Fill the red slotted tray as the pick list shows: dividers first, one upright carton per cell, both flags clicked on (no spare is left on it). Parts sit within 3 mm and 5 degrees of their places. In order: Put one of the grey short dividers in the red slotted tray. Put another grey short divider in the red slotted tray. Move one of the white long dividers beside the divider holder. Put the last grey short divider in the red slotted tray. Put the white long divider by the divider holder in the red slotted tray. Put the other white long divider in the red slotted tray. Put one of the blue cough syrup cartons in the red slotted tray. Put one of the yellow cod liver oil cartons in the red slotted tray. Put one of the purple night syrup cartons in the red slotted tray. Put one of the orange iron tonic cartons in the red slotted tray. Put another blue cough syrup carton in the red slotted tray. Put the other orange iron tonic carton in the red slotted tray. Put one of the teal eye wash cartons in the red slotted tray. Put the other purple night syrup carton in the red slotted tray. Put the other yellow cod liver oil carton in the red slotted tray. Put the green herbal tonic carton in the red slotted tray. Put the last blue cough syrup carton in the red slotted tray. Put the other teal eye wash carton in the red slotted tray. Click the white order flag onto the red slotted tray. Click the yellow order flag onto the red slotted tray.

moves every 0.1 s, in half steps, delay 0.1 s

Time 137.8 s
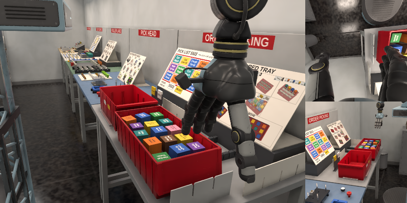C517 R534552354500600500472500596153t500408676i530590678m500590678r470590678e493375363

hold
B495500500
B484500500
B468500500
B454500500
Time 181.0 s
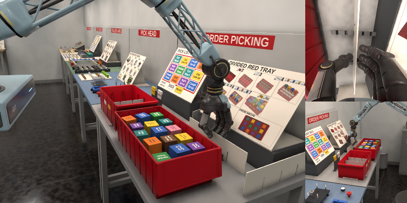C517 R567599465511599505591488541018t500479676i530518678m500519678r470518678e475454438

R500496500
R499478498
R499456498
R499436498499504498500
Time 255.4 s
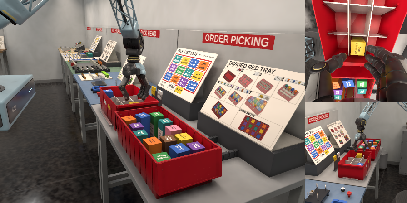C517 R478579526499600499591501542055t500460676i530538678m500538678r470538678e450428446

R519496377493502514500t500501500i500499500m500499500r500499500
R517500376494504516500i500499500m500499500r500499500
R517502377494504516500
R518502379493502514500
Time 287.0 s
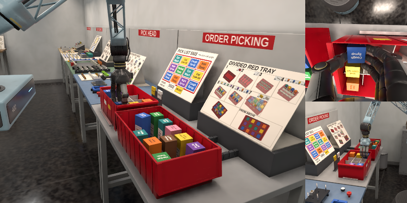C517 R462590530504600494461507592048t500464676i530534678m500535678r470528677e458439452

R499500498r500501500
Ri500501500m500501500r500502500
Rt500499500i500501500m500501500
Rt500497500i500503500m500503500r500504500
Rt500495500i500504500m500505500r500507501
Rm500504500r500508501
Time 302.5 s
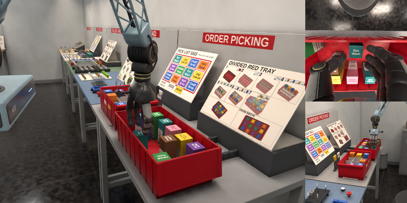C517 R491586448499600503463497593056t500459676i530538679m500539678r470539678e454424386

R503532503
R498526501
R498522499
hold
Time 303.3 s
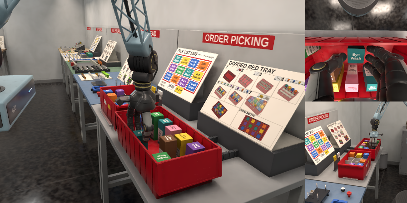C517 R491593448499600503463497593056t500459676i530538679m500538678r470539678e460428390

Rm500495500
Rt500505500i500494500m500495500r500495500
Rt500505500m500495500r500495500
Rt500501500i500499500m500499500r500499500
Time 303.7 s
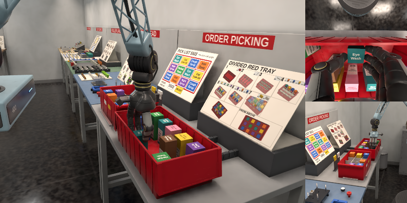C517 R491593448499600503463497593047t500464676i530533679m500533678r470534678e460428390

Rt500509498i500494498m500496499r500496499
Rt500518495i500490497m500491498r500493498
R500498500t500521493i500488496m500489497r500491497
R500484500t500517494i500489497r500494498
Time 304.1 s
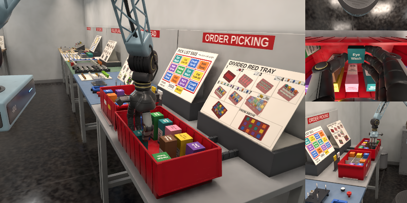C517 R491593448499600503463497593042t500467675i530532678m500533678r470526676e460428390

R500466500t500516495i500488497m500488497r500496499
R500442500t500513496r500499500
R498422501t500512497m500488497
R500404500i500489498r500501501
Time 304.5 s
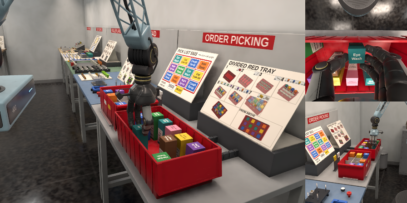C517 R492585448500600503463497593042t500468675i530532678m500533678r470523676e456425388

R500396500t500511498m500489498e435454466
R501396498i500490498m500490498r500501501
R499406496t500511498
R499428498t500510497i500491498m500491498r500501500
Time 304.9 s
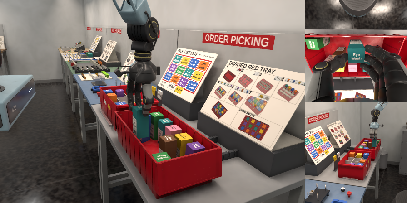C517 R491562448500600503463497593043t500467676i530531678m500533678r470524677e439413381

R500454500t500509498i500492498m500492498r500502500
R502478499t500508498
Ri500493498m500493498
hold
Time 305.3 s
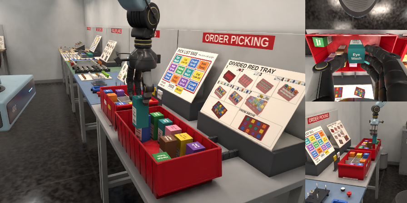C517 R491556448500600503463497593043t500466676i530531678m500533678r470526677e435410380

hold
R498484515501514502500
R494468533501528502500t500509497i500492498m500492498
R490466565501544502500
R487478592501556502500
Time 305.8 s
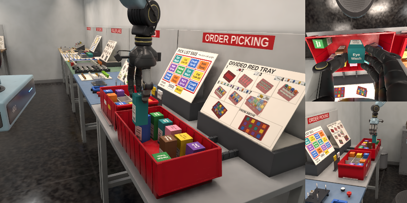C517 R491553450499600503471497596043t500466676i530531678m500533678r470526677e433409382

R485490607499562504500t500511497r500499500e514498575
R483496608499560504500t500512497i500491498m500491498e517502572
R482498602501558502500r500498500e515504571
R482500602501558502500e511504572
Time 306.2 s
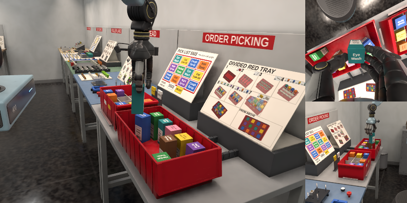C517 R488551473498600503516497599043t500467675i530531678m500533678r470526677e436408400

R482500602501560502500e511506572
R480500605501560504500
R483500606503562503500
R484500610501562502500
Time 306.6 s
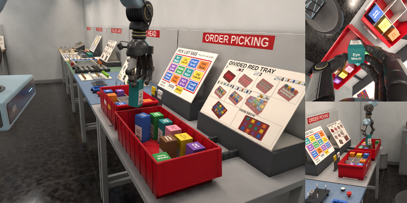C517 R484551493497600504555498583043t500467675i530531678m500533678r470524677e438410416

R483498614501564502500t500510498i500492498r500501500
R481496617501566504500
R479498615501568504500m500492498
R481498615501568504500e501524581
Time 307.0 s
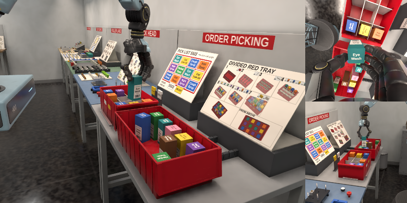C517 R480551516497600505586500550043t500466676i530531678m500533678r470525677e438414433

R479500617501566504500e499526581
R480498619501566504500e495530584
R477498624501568504500e489532590
R477498624499568504500e487536590
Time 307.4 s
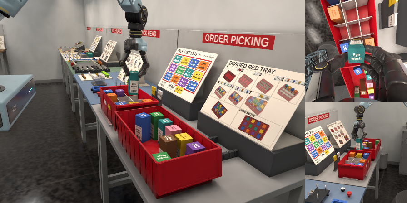C517 R477551537496600506599503512043t500466676i530531678m500533678r470525677e438418446

R478502620499568504500e484538589
R482502619499568504500e482542588
R482500619501568504500e479544586
R480500619501568504500e477548585
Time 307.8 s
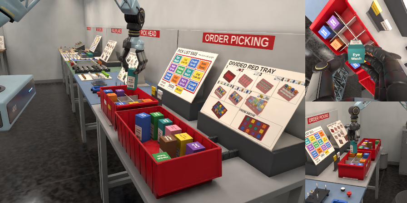C517 R472551565495600506591507459043t500466676i530531678m500533678r470525677e435429469

R479502617501568504500r500501500
R481506615499568504500t500509498
R484518610500566506500
R487546584499556504500
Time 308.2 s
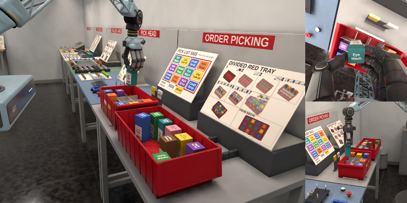C517 R469551586495600507566509425043t500466676i530531678m500533678r470526677e431438482

R492574554501544504500
R496594524502526501500
R500602506
R499608498
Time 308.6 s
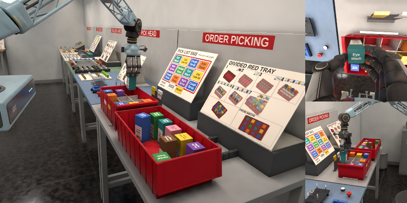C517 R467567599494599508538510408043t500466676i530531678m500532678r470526677e429453496

R499604496e517544518
R499584498e514538515
R501560498e511528511
R499530498e503514505
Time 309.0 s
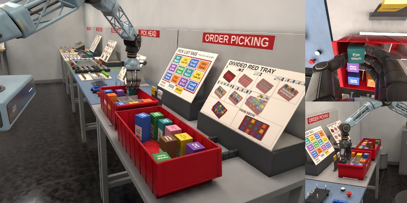C517 R467585599494599509538510408043t500466676i530531678m500533678r470526677e432460499

Re502504501
hold
hold
hold
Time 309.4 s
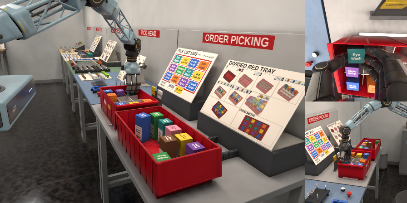C517 R467589599494599509539511408043t500466676i530531678m500532678r470526677e432462500

R499508498499502498500
R499516498
R499520498
R499516498t500508498i500494499m500494499
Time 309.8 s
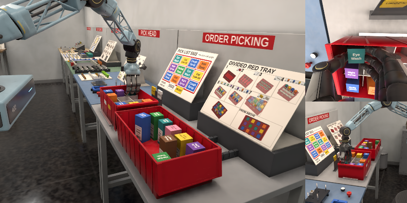C517 R467591599495599509538510408043t500466676i530531678m500532678r470526677e432463500

R499510498t500503500i500498500m500498500
Rt500499500i500501500m500501500
Rr500501500
R499502498t500499500i500501500m500501500r500502500
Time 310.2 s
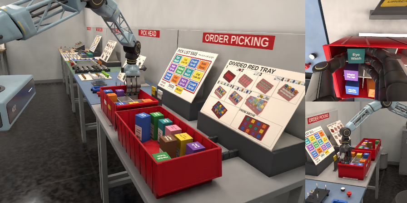C517 R467593599495599509538510408046t500465676i530532678m500534678r470526677e432464501

Rt500499500i500501500m500501500
Rt500497500i500503500m500503500r500504500
Rt500495500i500504500m500504500r500504500
hold
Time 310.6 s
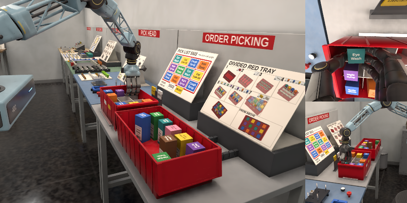C517 R467593599495599509538510408049t500463676i530534678m500535678r470529677e432464501

Rt500498500m500501500r500502500
R500498500
R499488498
R498476499
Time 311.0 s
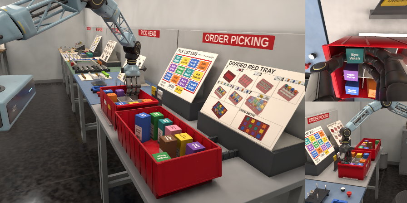C517 R466592599495599509538510408054t500460676i530536678m500537678r470532677e432463501

R498466499
R501462496
R507450481
R515440457t500501500m500499500r500503501
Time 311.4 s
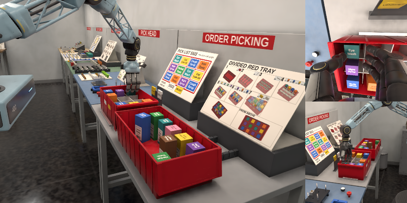C517 R466586598495599509538510408054t500460676i530536678m500537678r470532677e431460499

R530450419r500504501
R543472389e529430428
R551494373t500501500e535438422
R551500373e534446425
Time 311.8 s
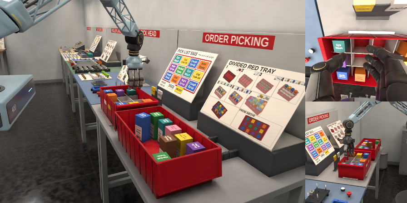C517 R474578578496599510538510408053t500461676i530536678m500537678r470535678e435444485

R550502375e531456430
R551500379i500499500
R551500379498496501500t500501500m500499500
R547500382500488500500
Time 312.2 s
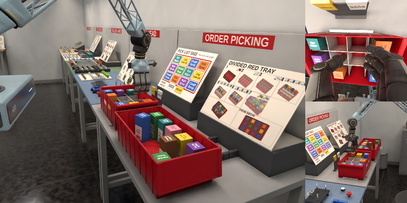C517 R483578556496599510538511408053t500461676i530536678m500537678r470535678e440437474

R545502389499466498500
R543502396500444494500e542482423
R540500402500432494500t500501500m500499500
R538500403500430494500
